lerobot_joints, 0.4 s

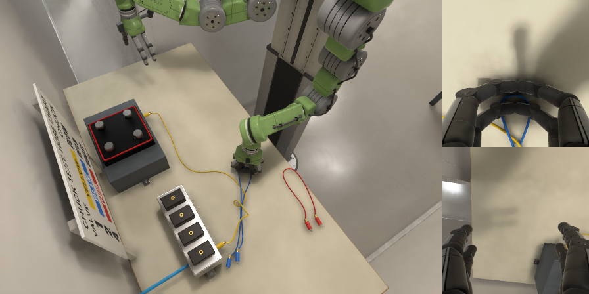R joints 36 -31 95 53 108 161 -18, 377 -416 186, 0 0 -100, 0 100 0, 126, tips 18 -74 147, 18 74 147, -18 74 147, -18 -74 147. L joints -5 -23 18 114 127 138 80, 335 178 -2, 0 1 -100, -61 79 1, 0, tips 18 8 130, 18 -4 131, -18 -6 131, -18 6 131. Torso joints 779. Base. Camera 700 440 895, -34 -38 -86, -76 65 1
{"right_j1.pos": 36.3, "right_j2.pos": -31.0, "right_j3.pos": 95.1, "right_j4.pos": 53.2, "right_j5.pos": 108.3, "right_j6.pos": 161.2, "right_j7.pos": -18.0, "right_grip.pos": 100, "right_thumb_x.pos": 18.4, "right_thumb_y.pos": -73.8, "right_thumb_z.pos": 146.7, "right_index_x.pos": 18.4, "right_index_y.pos": 73.6, "right_index_z.pos": 146.7, "right_middle_x.pos": -18.4, "right_middle_y.pos": 73.6, "right_middle_z.pos": 146.7, "right_ring_x.pos": -18.4, "right_ring_y.pos": -73.6, "right_ring_z.pos": 146.7, "left_j1.pos": -4.8, "left_j2.pos": -23.5, "left_j3.pos": 17.7, "left_j4.pos": 113.6, "left_j5.pos": 127.3, "left_j6.pos": 137.6, "left_j7.pos": 79.8, "left_grip.pos": 0, "left_thumb_x.pos": 18.2, "left_thumb_y.pos": 7.8, "left_thumb_z.pos": 130.4, "left_index_x.pos": 18.4, "left_index_y.pos": -4.1, "left_index_z.pos": 130.6, "left_middle_x.pos": -18.4, "left_middle_y.pos": -5.5, "left_middle_z.pos": 131.1, "left_ring_x.pos": -18.4, "left_ring_y.pos": 5.7, "left_ring_z.pos": 131.1, "t1.pos": 779.0, "forward.pos": 0.0, "left.pos": 0.0, "turn_left.pos": 0.0}

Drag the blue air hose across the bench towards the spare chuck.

{"right_j1.pos": 36.3, "right_j2.pos": -31.0, "right_j3.pos": 95.2, "right_j4.pos": 53.2, "right_j5.pos": 108.3, "right_j6.pos": 161.2, "right_j7.pos": -18.0, "right_grip.pos": 100, "right_thumb_x.pos": 18.4, "right_thumb_y.pos": -73.8, "right_thumb_z.pos": 146.7, "right_index_x.pos": 18.4, "right_index_y.pos": 73.6, "right_index_z.pos": 146.7, "right_middle_x.pos": -18.4, "right_middle_y.pos": 73.6, "right_middle_z.pos": 146.7, "right_ring_x.pos": -18.4, "right_ring_y.pos": -73.6, "right_ring_z.pos": 146.7, "left_j1.pos": -9.9, "left_j2.pos": -26.1, "left_j3.pos": 16.2, "left_j4.pos": 117.3, "left_j5.pos": 127.8, "left_j6.pos": 136.8, "left_j7.pos": 89.3, "left_grip.pos": 0, "left_thumb_x.pos": 18.2, "left_thumb_y.pos": 4.3, "left_thumb_z.pos": 128.3, "left_index_x.pos": 18.4, "left_index_y.pos": 1.2, "left_index_z.pos": 127.4, "left_middle_x.pos": -18.4, "left_middle_y.pos": 1.6, "left_middle_z.pos": 127.6, "left_ring_x.pos": -18.4, "left_ring_y.pos": -1.4, "left_ring_z.pos": 127.6, "t1.pos": 778.9, "forward.pos": 0.0, "left.pos": -0.1, "turn_left.pos": 0.0}
